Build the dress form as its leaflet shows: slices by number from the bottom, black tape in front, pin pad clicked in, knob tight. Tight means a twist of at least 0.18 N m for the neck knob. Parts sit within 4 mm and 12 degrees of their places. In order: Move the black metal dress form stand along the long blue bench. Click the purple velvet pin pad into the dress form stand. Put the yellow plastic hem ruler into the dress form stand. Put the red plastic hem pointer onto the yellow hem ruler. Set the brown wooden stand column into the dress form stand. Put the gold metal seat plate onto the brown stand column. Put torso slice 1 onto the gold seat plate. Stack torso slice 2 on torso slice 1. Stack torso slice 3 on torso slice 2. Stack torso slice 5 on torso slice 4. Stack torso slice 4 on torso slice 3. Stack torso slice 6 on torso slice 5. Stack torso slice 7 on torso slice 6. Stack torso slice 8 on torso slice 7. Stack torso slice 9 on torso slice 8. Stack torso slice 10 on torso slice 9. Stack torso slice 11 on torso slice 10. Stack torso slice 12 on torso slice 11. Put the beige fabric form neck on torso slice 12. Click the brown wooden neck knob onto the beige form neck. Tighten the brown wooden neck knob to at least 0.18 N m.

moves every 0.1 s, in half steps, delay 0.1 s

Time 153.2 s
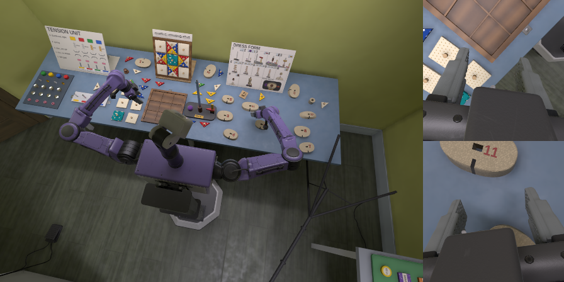C569 R578818426486586549596500528074e592738322 L390774426524597510536500407058e331734351

R656514503488502496500
R646512503489504495500
R630510501492504496500
R599508502495502496500
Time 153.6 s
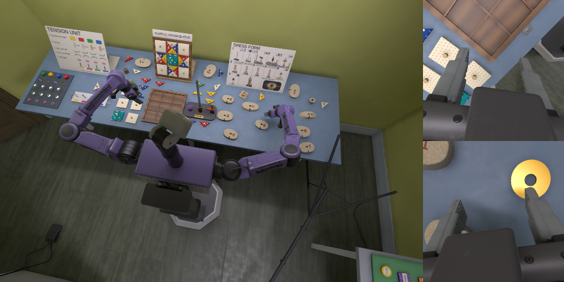C569 R599820427487589543596501527074e592740327 L390775426524597510536500407058e331734351

hold
R527502500
R510500500499502498500
hold
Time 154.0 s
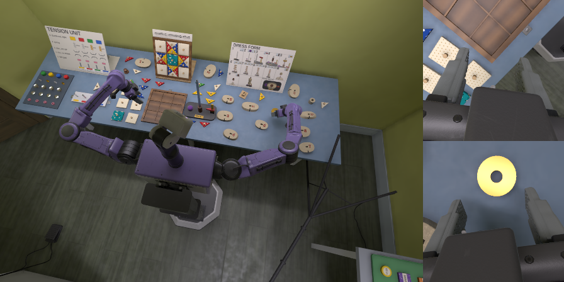C569 R611821427488590541596500527074e590741331 L390775426524597510536500407058e331734351

hold
hold
R499504513511500502500
R496506525523498506500
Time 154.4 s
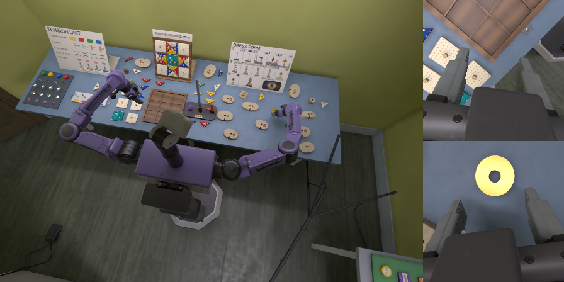C569 R612821427489590541597500526074e590741331 L390775426524597510536500407058e331734351

R495510538536498509500
R493512546542500512500
R496518547542500512500
R497524541541502510500
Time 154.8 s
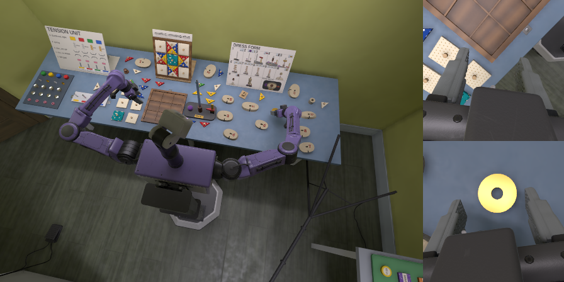C569 R610823433484582556596500527074e590744331 L390774426524597510536500407058e331734351

R500536527
R499546516519502503500
R499538506
R500524503
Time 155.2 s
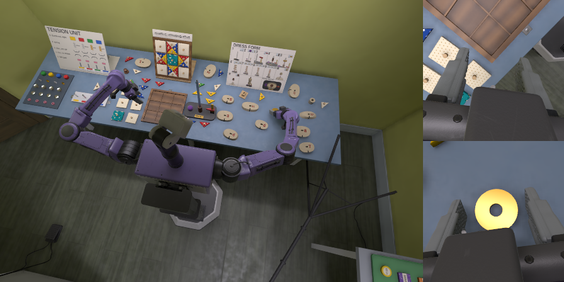C569 R610827437482572567596500526074e590751332 L390774426524597510536500407058e331734351

hold
hold
hold
R500504500500500500494
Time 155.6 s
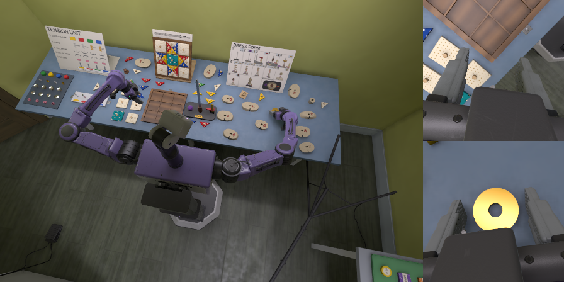C569 R610830438482570569597500526074e589753332 L389774426524597510536500407058e331734351

hold
R500504500499500498494
hold
R503504500497500500494
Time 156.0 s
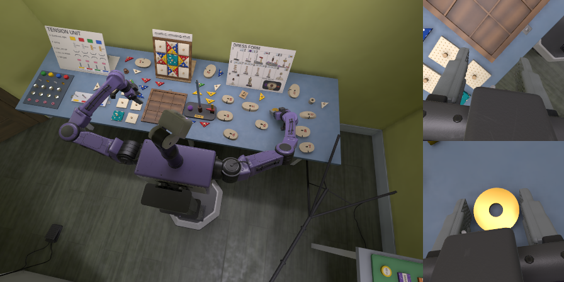C569 R610830437482570569597500526062e589753332 L389774426524597510536500407058e331734351

hold
R503504500500500500494
hold
R500504500500500500494
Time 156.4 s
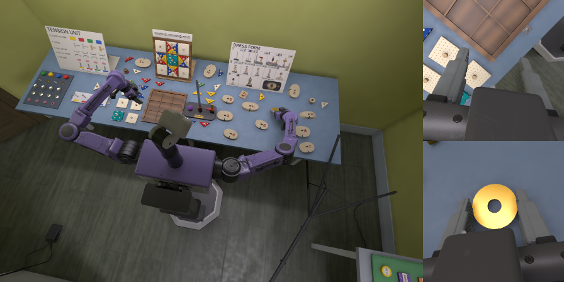C569 R610830437482571568597500526053e589752332 L389775426524597510536500407058e331734351

hold
R500500500
R500480500
R503458500
R501436502
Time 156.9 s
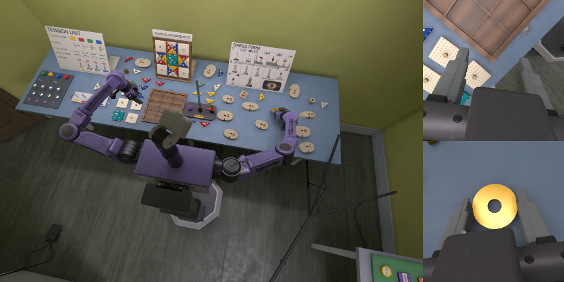C569 R610830437482571568597500526053e589752332 L390775426524597510536500407058e331734351

R500430500
R497446500
hold
hold
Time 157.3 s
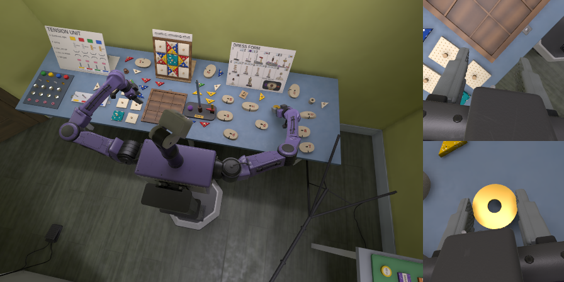C569 R610820438482571568597500526053e591748329 L390774426524597510536500407058e331734351

hold
hold
hold
hold
hold
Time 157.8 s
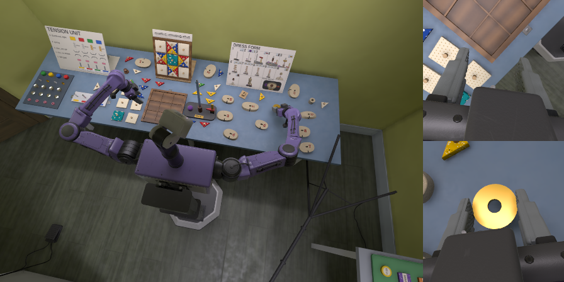C569 R610819438482571568597500526053e591747329 L390774426524597510536500407058e331734351

R473478500500492500500
R443458499500484500500e507488478
R410432500500476500500
R388418498500470500500
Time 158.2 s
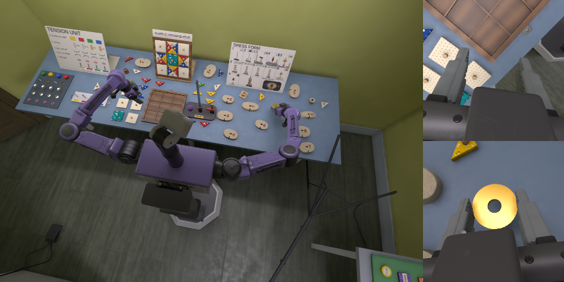C569 R606816438479571567595500530053e591746328 L390775426524597509536500407058e331734351

R378408500500468500500
R372406499500466500500
R372404499500464500500
R372404499501464502500
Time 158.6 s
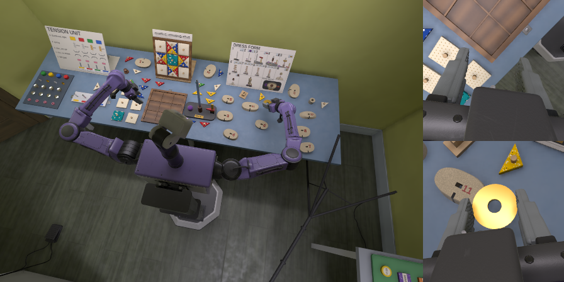C569 R588803437469571563589499545053e592742323 L390775426524597509536500407058e331734351

R373404496501464502500
R373404496501464502500
R372404495500464500500
R373404496500464500500e493476522
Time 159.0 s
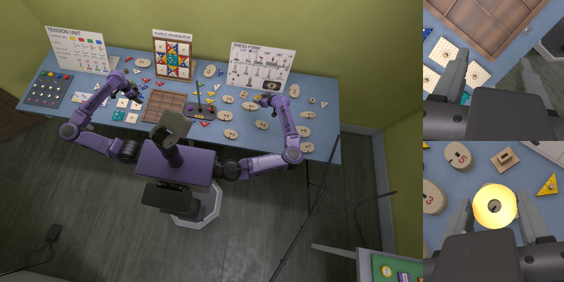C569 R569788437457571557580499561053e592738322 L390775426524597510536500407058e331734351

R373404496498466501500e492478530
R373406496498466501500
R374406495498466501500
R376406497500466500500
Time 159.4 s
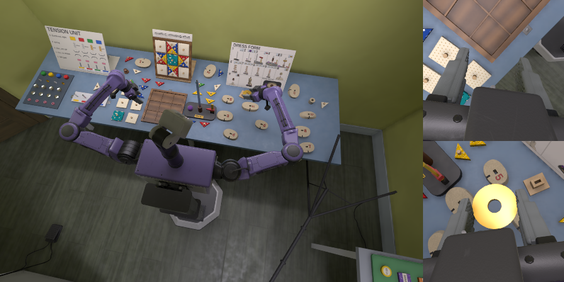C569 R550774436448571548567500574053e591735326 L390774426524597510536500407058e331734351

R376404497500464500500
R373404496500464500500
R374402495500464500500
R374402495501466502500
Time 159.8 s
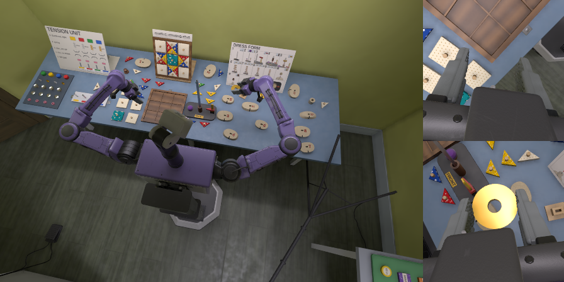C569 R531760435440571537553500585053e588729334 L390775426524597510536500407058e331733351

R376404494501466502500
R375406492501466502500e452458563
R375406492500466500500e444458566
R376408494500466500500e438460568
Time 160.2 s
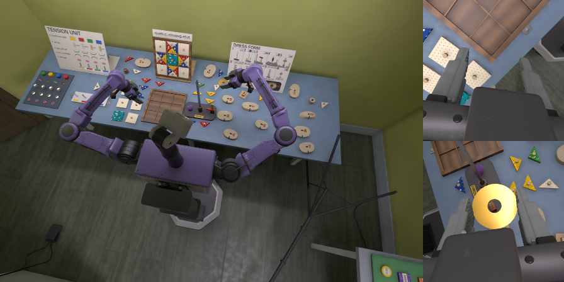C569 R512745434434571526536500593053e582721343 L390775426524597510536500407058e331734351

R377418496500470500500
R381432498501474502500
R389462502501480502500
R400490507
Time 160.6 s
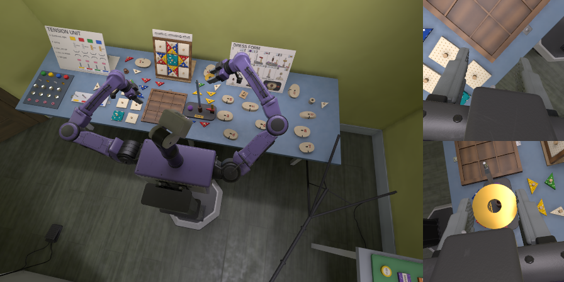C569 R493733434431571515521500598053e572715353 L390775426524597510536500407058e331733351

R410514511
R422524513
R446522511
R470514506
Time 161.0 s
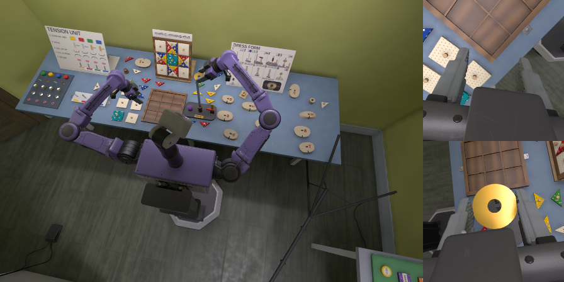C569 R479734435431571512517500599053e564713359 L390775426524597510536500407058e331734351

hold
hold
hold
hold
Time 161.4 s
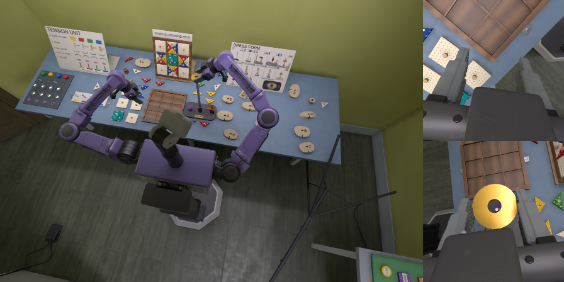C569 R477736436430571513517500598053e562713361 L390775426524597510536500407058e331734351

R500512500
R501526502
R503536500500498500500e510522503
R503536500
R502524499
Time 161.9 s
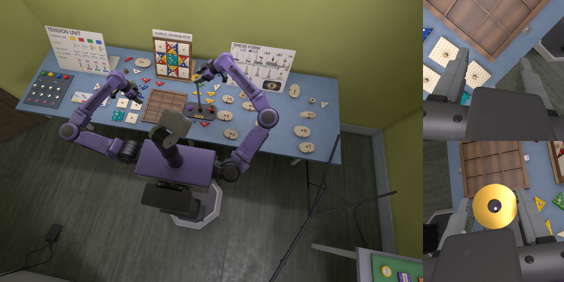C569 R477738436431571513517500598053e562714361 L389775426524597510536500407058e331734351

hold
hold
hold
hold
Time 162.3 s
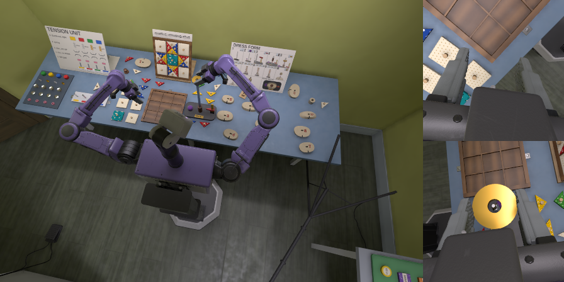C569 R477742436430571512517500599053e563716362 L390775426524597510536500407058e331734351

hold
R502512499
R502524499
R502536499
R500542500
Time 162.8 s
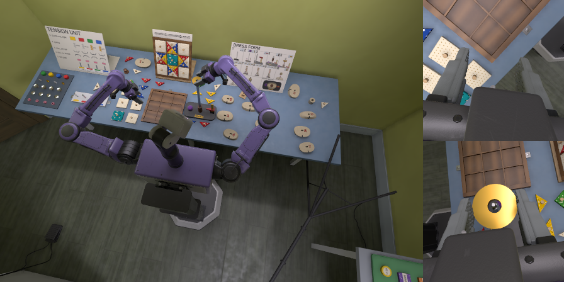C569 R477743436430571512517500599053e563716362 L390775426524597510536500407058e331734351

R500552500
R500566500
R502586499
R504604499
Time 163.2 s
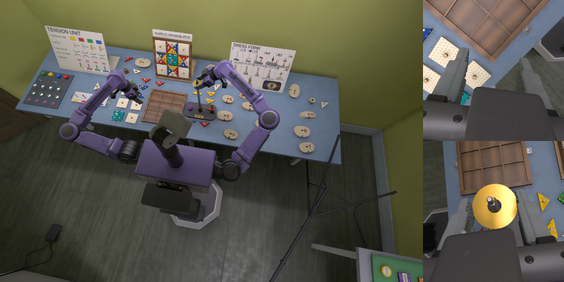C569 R477751436430571512516500599053e565719362 L390775426524597510536500407058e331734351

R504616499e515552507
R503620500e513554505
R502622499e509556509
R500622500e504554509
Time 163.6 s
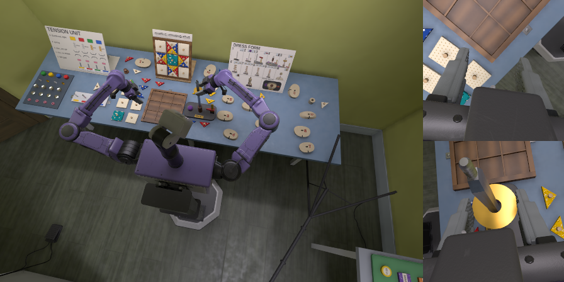C569 R477769436430571512516500599053e567726363 L390775426524597510536500407058e331734351

R500622500e503552508
R500622500e498554511
R500622500e497556510
R502620499e496556508
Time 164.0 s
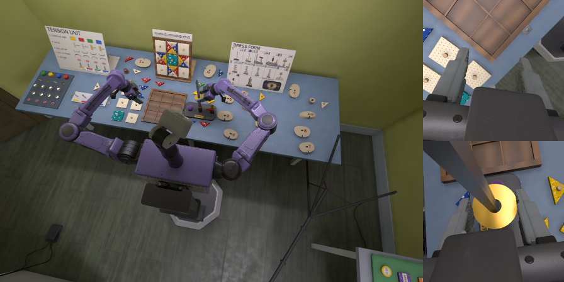C569 R477786436430571512516500599053e567734364 L390774426524597510536500407058e331734351

R499610498e494554509
R500598497e491550509
R499576498
R500556497
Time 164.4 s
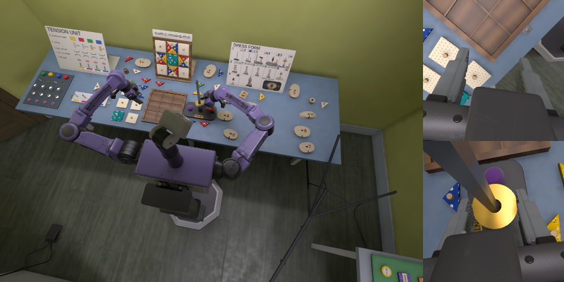C569 R477805436430571512516500599053e566743366 L390775426524597510536500407058e331734351

R502532499
R500516497
hold
hold
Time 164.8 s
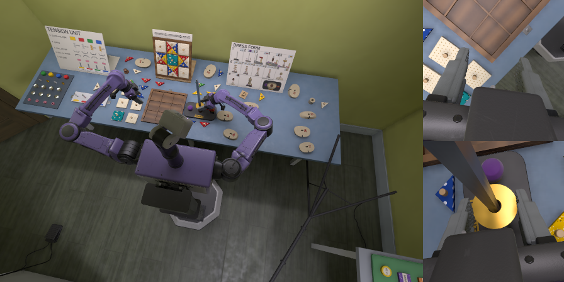C569 R477811436430571512517500599053e565746366 L390775426524597510536500407058e331734351

R500502500500500500520
hold
hold
hold
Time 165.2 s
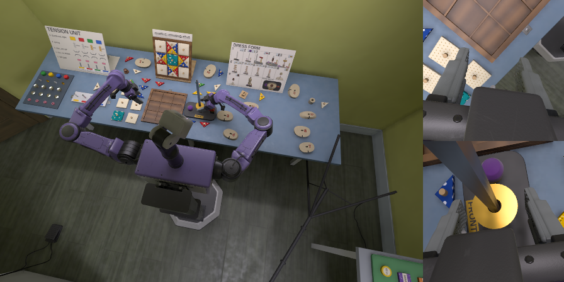C569 R477811436430571512517500599073e565746366 L390775426524597510536500407058e331734351

R504496499 L497498502500500500536
R528482495 L474494518500504503500
R556464490 L447488539499508508500e509476516
R582438484 L418480560498514514500e514468527
R592418482 L401476574497516517500e521460537
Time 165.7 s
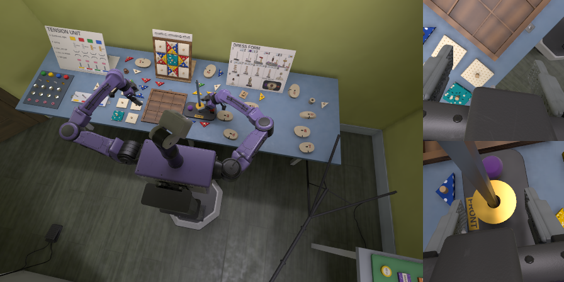C569 R480809435430571512517499599073e567745365 L387774428523597509535501406094e331733352

R575392482500500500500 L388474584497518517500e528456547
R559376480 L382474585495520518500
R561384469500502500500e547458438 L378472588495520518500
R582404453 L377470589497520519500
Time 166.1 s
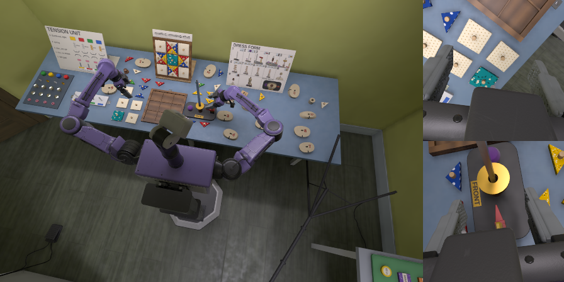C569 R493795433430571513517499598073e575739357 L371770440516599505526501404094e335726358

R607434437498504501500 L377468589498520518500
R626456429 L383468587499520520500
R631470425498504501500 L396470578500518517500
R631476425 L412476566499514516500
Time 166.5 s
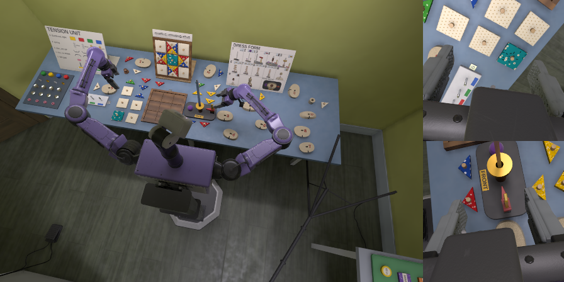C569 R506782425431571514519499598073e584735344 L352766453507600501516500401094e343719369

R631478425499504498500 L439484545501510512500
R631476425497504500500
R631476423497504500500
R633476422498504501500
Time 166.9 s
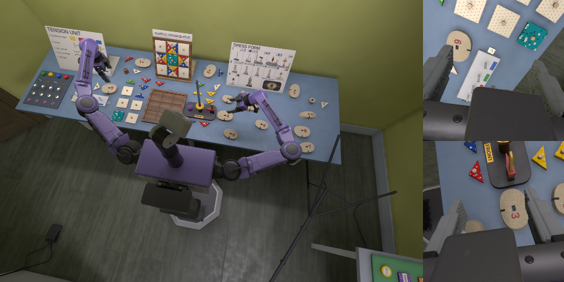C569 R524779416431571516521499598073e591736326 L341763461501600500509499400094e352717378

R631476423
R628478428499504498500
R615480434
R597482444497504500500
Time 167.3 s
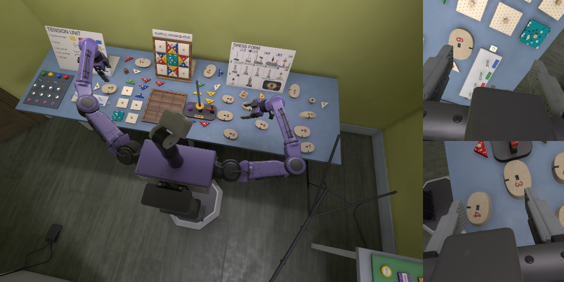C569 R544775405431570518524499597073e594740310 L340763461500600500509500400094e352717379

R567488460
hold
R516498491
hold
